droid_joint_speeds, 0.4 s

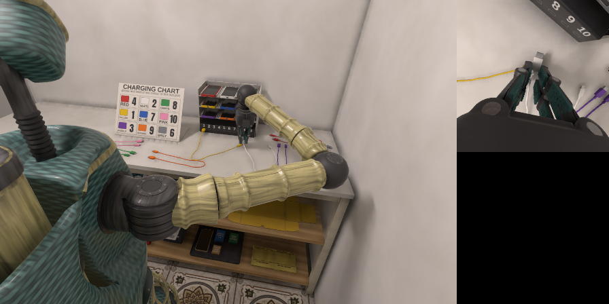R joints 86 66 104 108 88 95 -153, 715 -384 811, 12 2 -99, 26 -97 1, 15. Torso joints 408. Base. Camera -329 -454 1392, 84 11 -54, 15 -99 3

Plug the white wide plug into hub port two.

[0.01, -0.30, -0.01, 0.04, -0.10, 0.00, 0.52, 0.95, 0.000, 0.000, 0.000, 0.000]
